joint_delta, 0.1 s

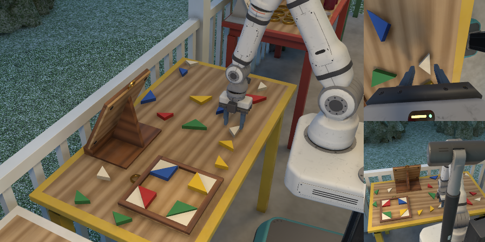R joints 10 27 139 0 14 86, 394 -59 42, 0 0 -100, -99 10 0, 50. Torso joints 505. Base. Camera 142 1140 960, 29 -75 -60, -94 -35 -1

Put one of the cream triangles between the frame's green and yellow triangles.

R500504499500497500503 B500500500
